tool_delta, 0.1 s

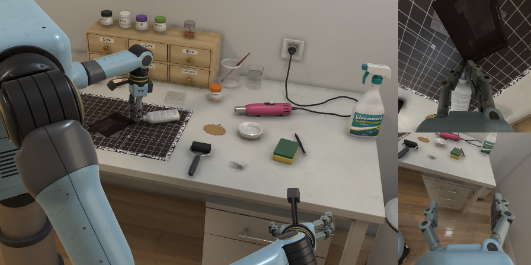R 268 764 803, 28 46 84, 94 -29 -15, 104. L -181 880 1428, -8 100 -3, -35 0 94, 9. Camera 906, 2 55 84, 100 -4 0

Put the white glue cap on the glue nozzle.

R500500500 L500500500500500500536
